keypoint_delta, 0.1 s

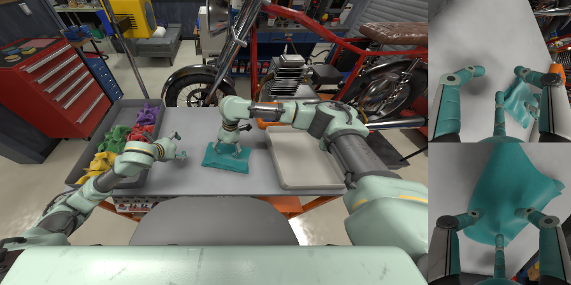R 60 546 385, 0 100 -1, -21 -1 -98, 61, tips 0 -39 147, 33 19 146, -33 20 146. L -164 514 374, 21 72 66, 19 -69 70, 59, tips 0 38 146, 33 -19 146, -32 -19 146. Base. Head 0 52. Camera 1489, 0 79 61, 100 0 0

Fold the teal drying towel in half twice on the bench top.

R496502500501500505504501495t500500500i500500500m500500500 L499503499505492504499501501t500500500i500500500m500500500 B500500500 E500500
